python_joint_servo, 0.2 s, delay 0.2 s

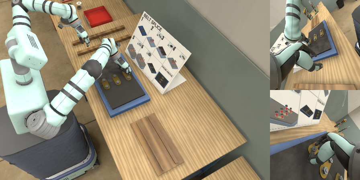R joints 130 10 -118 60 141 -107 165, 584 18 898, 1 -2 -100, 43 -90 3, 15, tips 14 20 91, 14 59 91, 6 36 62. L joints 119 106 -93 126 143 -63 -10, 426 247 1000, 0 -1 -100, -43 90 -1, 17, tips 13 -19 104, 13 -60 105, 5 -37 62. Torso joints 155. Base. Camera 287 -716 1887, 25 50 -83, 90 -44 0
right.servo_j([2.275, 0.168, -2.067, 1.056, 2.456, -1.859, 2.881])
right.gripper.move(0.015)
right.move_thumb(0.014, 0.020, 0.091)
right.move_index(0.014, 0.059, 0.091)
right.move_middle(0.006, 0.036, 0.062)
left.servo_j([2.075, 1.843, -1.624, 2.192, 2.498, -1.107, -0.174])
left.gripper.move(0.017)
left.move_thumb(0.013, -0.019, 0.104)
left.move_index(0.013, -0.060, 0.105)
left.move_middle(0.005, -0.037, 0.062)
torso.move(0.155)
base.move(0.000, 0.000, 0.000)

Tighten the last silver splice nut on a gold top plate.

right.servo_j([2.311, 0.258, -2.018, 1.226, 2.304, -1.763, 2.774])
right.move_index(0.015, 0.060, 0.092)
left.move_thumb(0.013, -0.018, 0.104)
left.move_middle(0.005, -0.036, 0.062)
